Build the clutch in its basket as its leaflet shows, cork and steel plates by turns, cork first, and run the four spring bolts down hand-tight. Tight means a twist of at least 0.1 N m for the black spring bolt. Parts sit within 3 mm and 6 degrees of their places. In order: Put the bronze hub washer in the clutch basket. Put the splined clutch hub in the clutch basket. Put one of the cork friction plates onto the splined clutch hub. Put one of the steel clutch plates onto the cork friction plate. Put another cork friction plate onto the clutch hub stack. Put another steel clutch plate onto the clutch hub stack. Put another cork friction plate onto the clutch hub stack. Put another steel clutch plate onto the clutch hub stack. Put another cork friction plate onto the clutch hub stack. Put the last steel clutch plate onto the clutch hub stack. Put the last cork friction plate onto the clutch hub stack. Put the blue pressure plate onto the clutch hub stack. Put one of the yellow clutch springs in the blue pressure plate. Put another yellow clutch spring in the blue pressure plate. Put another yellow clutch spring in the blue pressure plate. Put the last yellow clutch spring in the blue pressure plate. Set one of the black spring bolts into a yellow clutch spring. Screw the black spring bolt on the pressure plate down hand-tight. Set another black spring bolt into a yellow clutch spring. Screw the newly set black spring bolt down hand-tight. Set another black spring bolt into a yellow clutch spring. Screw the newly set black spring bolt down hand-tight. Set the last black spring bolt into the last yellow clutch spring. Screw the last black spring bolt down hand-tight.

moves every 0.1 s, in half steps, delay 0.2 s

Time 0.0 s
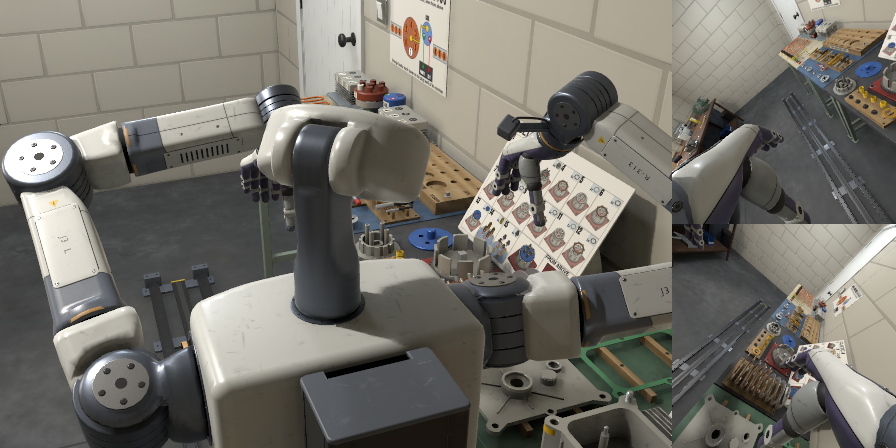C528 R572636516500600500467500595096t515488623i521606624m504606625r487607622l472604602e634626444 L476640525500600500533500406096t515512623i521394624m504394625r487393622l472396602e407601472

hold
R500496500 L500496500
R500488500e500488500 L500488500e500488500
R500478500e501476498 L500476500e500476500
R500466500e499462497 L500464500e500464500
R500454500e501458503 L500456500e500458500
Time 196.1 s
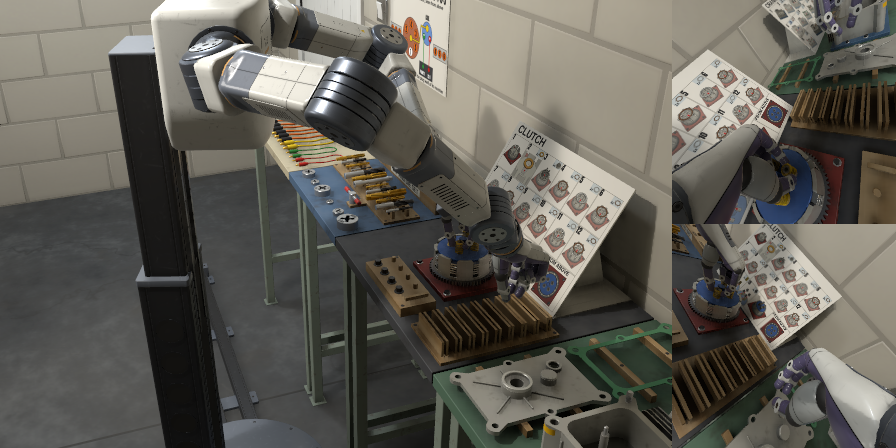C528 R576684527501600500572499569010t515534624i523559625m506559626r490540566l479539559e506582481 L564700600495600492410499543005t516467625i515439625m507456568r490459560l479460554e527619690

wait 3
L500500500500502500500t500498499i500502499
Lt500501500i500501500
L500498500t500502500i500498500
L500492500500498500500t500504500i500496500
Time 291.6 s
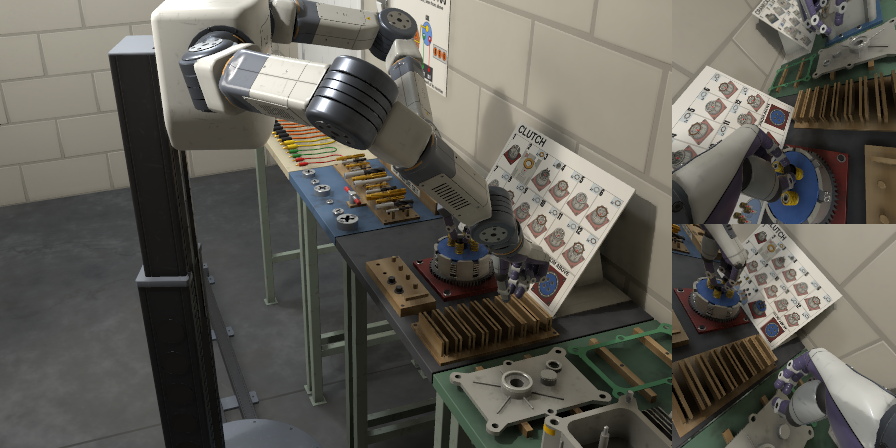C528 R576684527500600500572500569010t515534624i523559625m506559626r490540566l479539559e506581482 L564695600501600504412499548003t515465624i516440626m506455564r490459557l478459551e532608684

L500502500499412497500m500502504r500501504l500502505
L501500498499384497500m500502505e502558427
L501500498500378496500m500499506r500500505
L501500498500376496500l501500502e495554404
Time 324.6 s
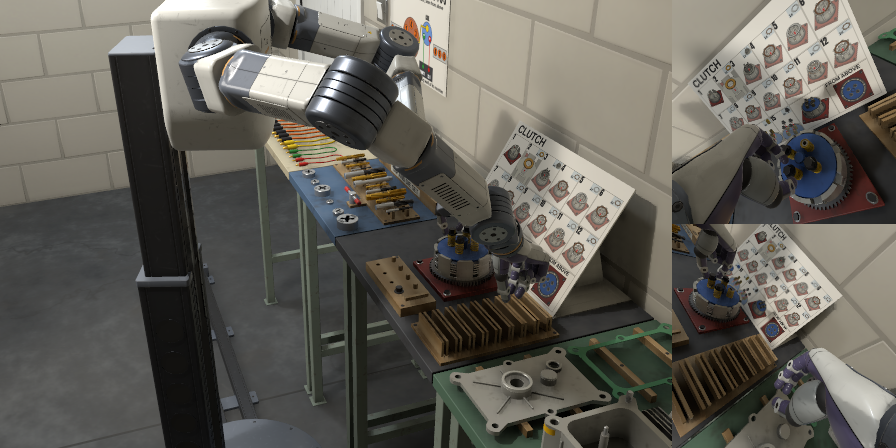C528 R576685527500600500572500569010t515534624i523559625m506559626r490540566l479539559e506581482 L561695609499600499418498442011t515472624i515435625m507457570r490460563l478461557e532617674

L500500500502376501500t500494500e484542425
L497502501503402499500t500494500i501506500
L497500501503446499500t500495500i501505500
L499500502502482501500t500498499i500504499m499500500
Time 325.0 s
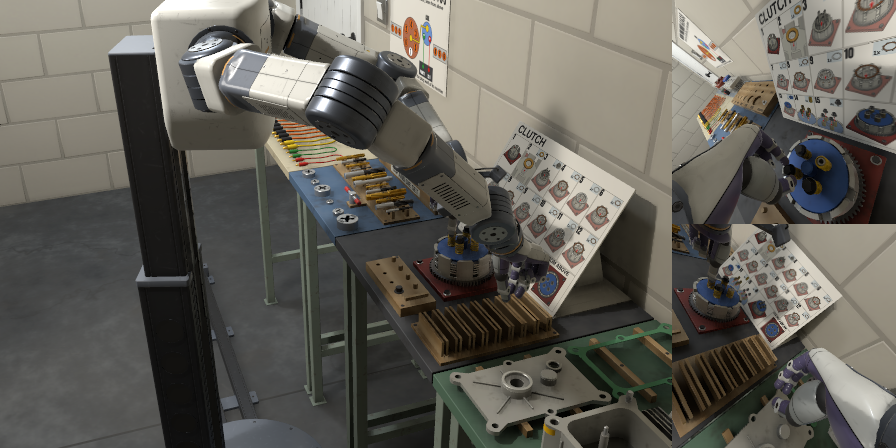C528 R576684527500600500572500569010t515534624i523559625m506559626r490540566l479539559e506581482 L562695609499600499487499401005t515467625i515439626m507457574r490460566l479461559e530626659

L500500500t501492497i501510496m500500497r500499498l500500499
L500500500500526500500t502485494i503516493r500500497l500500497
L501500498498570499500t502482493i503517493m500500497
L501498498498606499500t501482493i503518493m500500497r500500497e518462560
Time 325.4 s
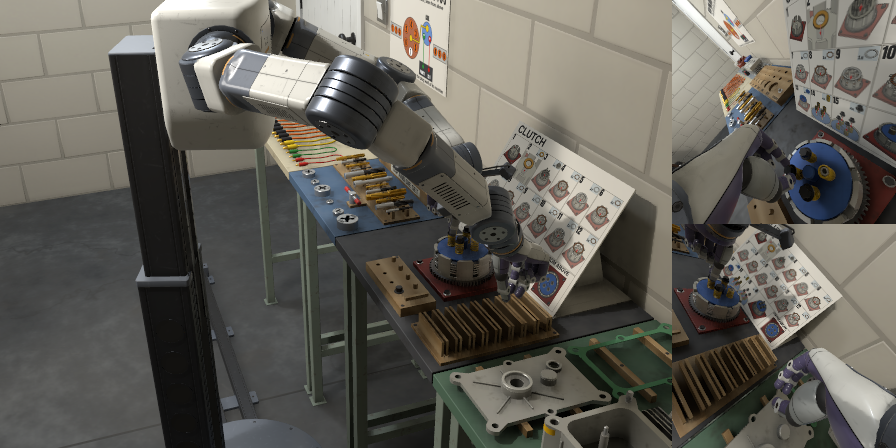C528 R576684527500600500572500569010t515534624i523559625m506559626r490540566l479539559e506581482 L561695609499600500501500400001t515465624i516441625m506456573r490460565l479461559e529628655

L500498500498622499500m500500497r500500497l501499498
L500500500499622502500t502483494m500500497l501499498e515446576
L500498500499620502500m500500497r500500497l500499498
L501498498497622501500e503442585
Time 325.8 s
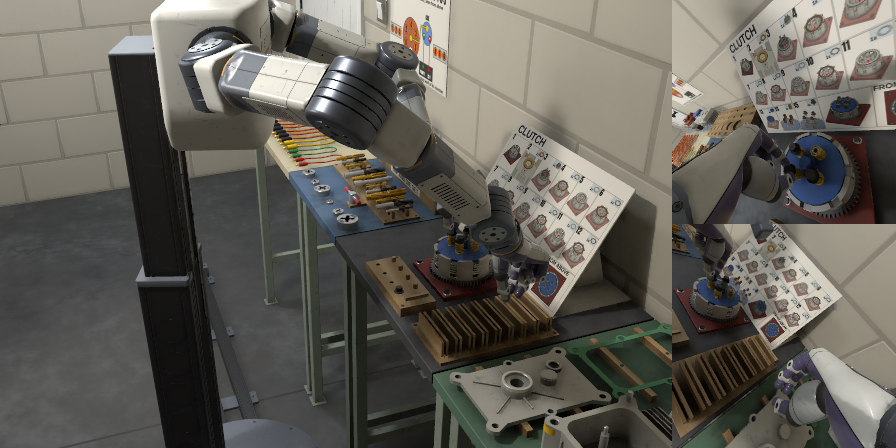C528 R575684527500600500572500569010t515534624i523559625m506559626r490540566l479539559e506581482 L561695609499600500436500423000t515464623i516441625m507456569r490460561l479460555e531623665

L501498498497622501500m500500497r500499497l500500498
L498498499497622501500e493438578
L498500499497622501500m500500497r500499498l500499498
L498498499497598501500
